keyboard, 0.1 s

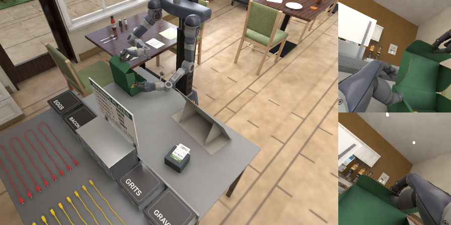R -355 990 1403, -69 38 -61, -29 -93 -24, 0, tips 16 41 124, 26 52 125, 7 53 124, -10 41 57, -22 42 52. L -245 1146 1312, -92 25 29, 38 60 70, 45, tips 15 -17 124, 24 -77 126, 7 -77 126, -10 -40 66, -21 -39 60. Base. Camera 2035, 0 75 67, 100 0 0

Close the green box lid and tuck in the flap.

L> z11
